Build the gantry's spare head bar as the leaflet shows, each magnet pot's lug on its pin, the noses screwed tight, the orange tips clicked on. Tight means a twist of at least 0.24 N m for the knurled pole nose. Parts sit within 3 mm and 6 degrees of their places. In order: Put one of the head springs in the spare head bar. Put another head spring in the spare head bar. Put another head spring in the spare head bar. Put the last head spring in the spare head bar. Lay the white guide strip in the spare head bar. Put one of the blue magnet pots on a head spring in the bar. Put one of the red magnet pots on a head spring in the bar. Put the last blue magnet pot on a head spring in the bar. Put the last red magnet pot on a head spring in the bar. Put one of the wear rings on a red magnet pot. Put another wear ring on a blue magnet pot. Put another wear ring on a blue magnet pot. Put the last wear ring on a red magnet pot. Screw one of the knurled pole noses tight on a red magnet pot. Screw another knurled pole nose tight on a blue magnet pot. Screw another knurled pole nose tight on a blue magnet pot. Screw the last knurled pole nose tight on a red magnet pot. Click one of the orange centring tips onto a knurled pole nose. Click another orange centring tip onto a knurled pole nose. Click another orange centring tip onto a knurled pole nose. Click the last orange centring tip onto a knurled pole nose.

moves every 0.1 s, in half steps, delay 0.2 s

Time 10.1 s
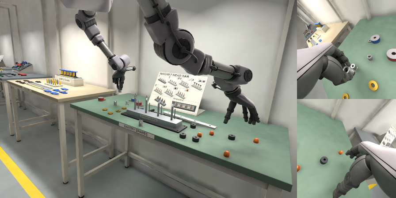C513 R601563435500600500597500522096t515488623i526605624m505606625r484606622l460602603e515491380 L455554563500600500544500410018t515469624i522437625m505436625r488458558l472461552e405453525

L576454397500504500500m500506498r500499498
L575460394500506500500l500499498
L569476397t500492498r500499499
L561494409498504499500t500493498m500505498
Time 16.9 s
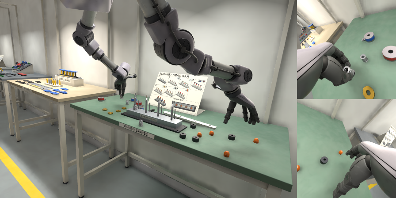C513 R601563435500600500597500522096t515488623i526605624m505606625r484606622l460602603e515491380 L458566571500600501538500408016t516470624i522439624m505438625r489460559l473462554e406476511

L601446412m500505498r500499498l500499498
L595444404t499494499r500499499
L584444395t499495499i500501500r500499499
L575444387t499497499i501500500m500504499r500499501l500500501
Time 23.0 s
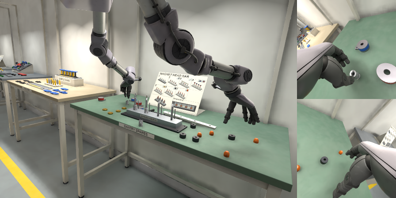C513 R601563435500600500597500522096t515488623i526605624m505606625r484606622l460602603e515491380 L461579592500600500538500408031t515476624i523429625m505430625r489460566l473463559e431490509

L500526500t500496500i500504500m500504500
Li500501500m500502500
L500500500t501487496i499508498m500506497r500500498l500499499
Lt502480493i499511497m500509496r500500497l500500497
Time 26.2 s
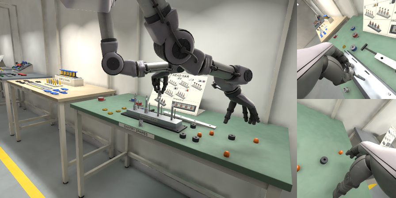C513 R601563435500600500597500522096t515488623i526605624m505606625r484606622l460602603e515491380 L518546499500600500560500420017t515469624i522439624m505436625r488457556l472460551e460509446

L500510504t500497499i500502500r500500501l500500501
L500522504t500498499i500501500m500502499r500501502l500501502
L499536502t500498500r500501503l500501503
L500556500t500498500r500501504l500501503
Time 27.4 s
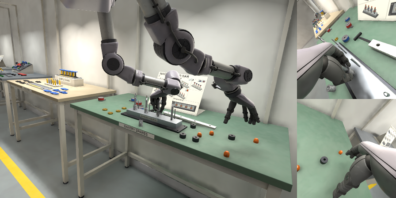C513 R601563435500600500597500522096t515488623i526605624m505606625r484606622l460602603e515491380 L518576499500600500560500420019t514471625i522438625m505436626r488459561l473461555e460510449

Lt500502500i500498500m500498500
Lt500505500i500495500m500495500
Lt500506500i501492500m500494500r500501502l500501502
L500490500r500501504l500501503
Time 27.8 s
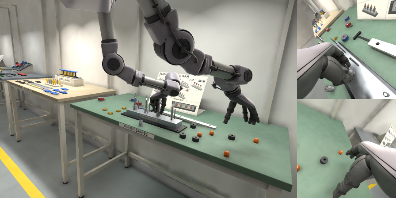C513 R601563435500600500597500522096t515488623i526605624m505606625r484606622l460602603e515491380 L518576499500600500560500420024t514474625i522436625m505433625r488458561l473461555e459510449

L500468500r500501504l500501503
L500436500l500501502
L500402500t501500500r500500502l500500502
L500384500499508502500l500500501
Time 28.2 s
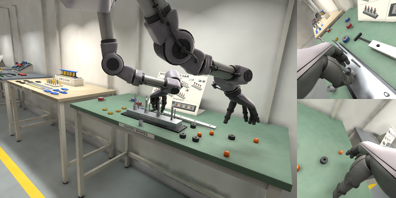C513 R601563435500600500597500522096t515488623i526605624m505606625r484606622l460602603e515491380 L518569499500600500560500420034t514478625i523429625m505429625r489460565l473462558e458510449

L494386501499526502500
L482408503500544500500t500502500i500498500m500498500
L461440506500558500500
L444466510502568501500
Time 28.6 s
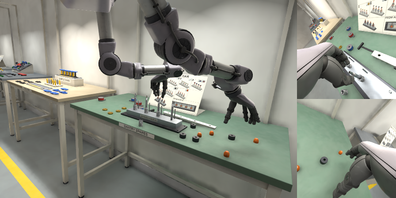C513 R601563435500600500597500522096t515488623i526605624m505606625r484606622l460602603e515491380 L517547500500600500547500412035t515478625i523429625m505428625r489459566l473462559e454510445

L433490510502572501500
L436514500500570500500
L445534487500570500500
L456548475500570500500
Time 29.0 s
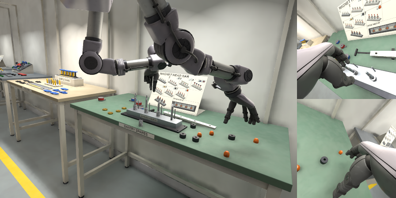C513 R601563435500600500597500522096t515488623i526605624m505606625r484606622l460602603e515491380 L504544501500600500499500400038t515480625i523427625m505427625r489459566l473462559e430508443

L466556467501570498500
L473560464501572498500
L478560463498570499500
L483560463498570499500
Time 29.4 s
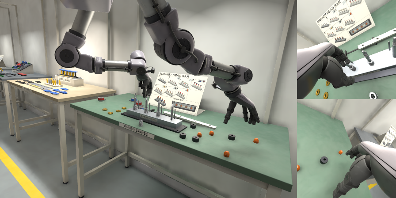C513 R601563435500600500597500522096t515488623i526605624m505606625r484606622l460602603e515491380 L497555495499600501451500413038t515480625i523427625m505427625r489459566l473462559e410501442

L485562463498570499500
L487562461498568499500
L490558463498564499500
L490548470498554499500
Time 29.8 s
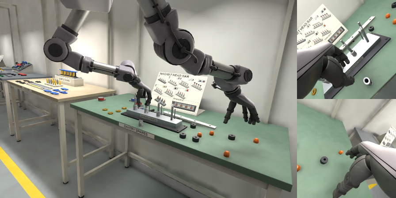C513 R601563435500600500597500522096t515488623i526605624m505606625r484606622l460602603e515491380 L494567487499600501416500446038t515480625i523427625m505427625r489459566l473462559e401497445

L494534480498540499500
L497520489498524499500
L499510494
hold
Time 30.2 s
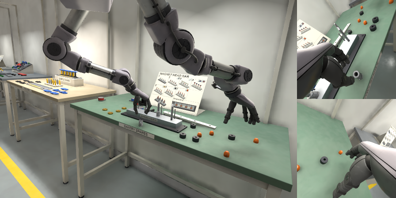C513 R601563435500600500597500522096t515488623i526605624m505606625r484606622l460602603e515491380 L493574483500600501404500473038t515480625i523427625m505427625r489459566l473462559e399496449

hold
hold
L501516498
L499534497t500497500i500501500m500502500
L499544497t500494500i500505500m500505500
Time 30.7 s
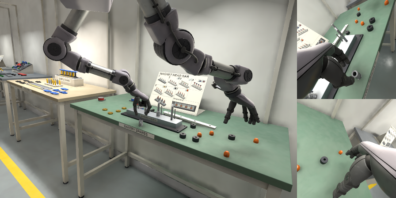C513 R601563435500600500597500522096t515488623i526605624m505606625r484606622l460602603e515491380 L492575482500600500403500474038t515480625i523427625m505427625r489459566l473462559e400496449

L498544499t500494500i499508500m500505500
L500538500t500495500i500504500m500505500
L500526500t500495500i500505500m500505500
L500512500t500496499i500502500m500502499
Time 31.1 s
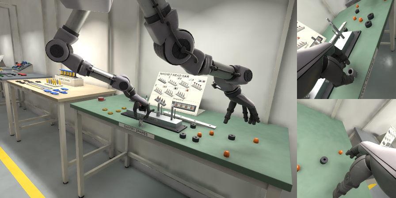C513 R601563435500600500597500522096t515488623i526605624m505606625r484606622l460602603e515491380 L492583482500600500403500474027t515474625i522433625m505432625r489459566l473462559e403499449

Lt501485496i499508498m500507497r500500498l500500499
Lt500499500i500501500m500502500r500501500l500500501
L500500500t500494498i500504499m500503499r500500499l500500499
L500498500500502500500t501486496i499508498m500507498r500500497l500500498
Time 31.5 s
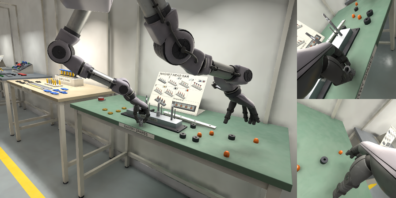C513 R601563435500600500597500522096t515488623i526605624m505606625r484606622l460602603e515491380 L492586482500600500403500474017t515468624i522436625m505436624r489459565l473462559e404499449

L502482501500508500500t502482494i499509497m500508497
L506462501500518500500t502485495r500500497l500500498
L520438503500536500500t502487496i499508498r500500497l500500498
L536426503500554500500t502489497i499507498m500506498l500500498
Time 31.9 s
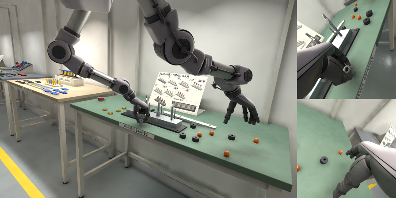C513 R601563435500600500597500522096t515488623i526605624m505606625r484606622l460602603e515491380 L493584482500600500403500478015t515468624i522437625m505437625r489460562l473462557e402498450

L553420505498566499500t501490497i500506498m500505498r500500497l500500498
L563420504498572499500t501491498i500505499m500504499r500499497l500500498
L570426505499570502500t500493498i500504499l500499498
L572428505499570502500m500503499r500499498l500499498
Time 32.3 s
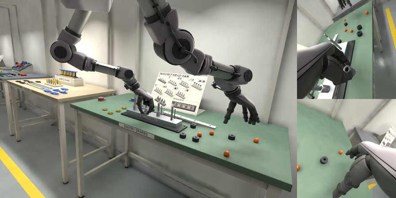C513 R601563435500600500597500522096t515488623i526605624m505606625r484606622l460602603e515491380 L500569483500600501401500515016t515468624i522437625m505437625r489460559l473462555e404498467

L574430506497570501500t500495499i500503499r500499499l500499498
L576430507497572501500t501496499m500502499l500499499
L580432507497572501500t501497499i500502499r500500501
L578438506500568500500r500500502l500500501
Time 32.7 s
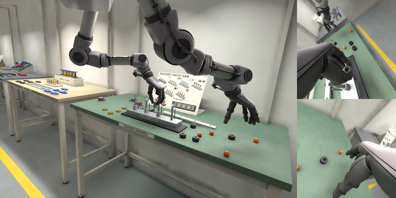C513 R601563435500600500598500522096t515488623i526605624m505606625r484606622l460602603e515491380 L515555483500600501421500561017t515469624i522437625m505437625r488458557l473461552e422502484

L578452506500564500500t500496499i500502500
L574470506499558502500t500492498i500504499m500503499
L552494504499544502500t501489497i500505499m500504498r500500499l500499499
L525512501499528502500t501490498
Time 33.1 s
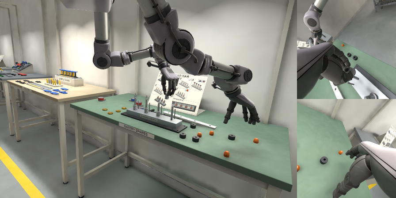C513 R601563435500600500598500522096t515488623i526605624m505606625r484606622l460602603e515491380 L530544485501600500457500590017t515469624i522437625m505437625r488458558l473461553e449505487

L506516499499514502500t501491498m500504499r500499498
Lt501492498l500500499
Lt501494498i500504499m500503499
Lt501496499i500503499
